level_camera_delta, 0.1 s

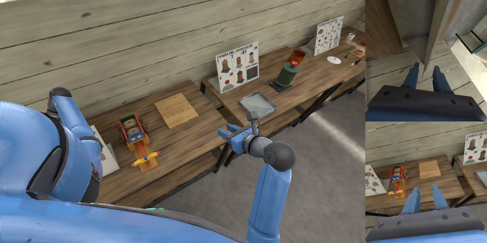R 160 526 329, -40 57 72, 87 0 49, 33. L -613 669 358, -38 67 -63, 42 -49 -77, 36. Base. Head 21 55. Camera 941, 0 82 57, 100 0 0

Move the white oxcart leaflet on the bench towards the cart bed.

R500500500 L503480514498502504500 B500500500
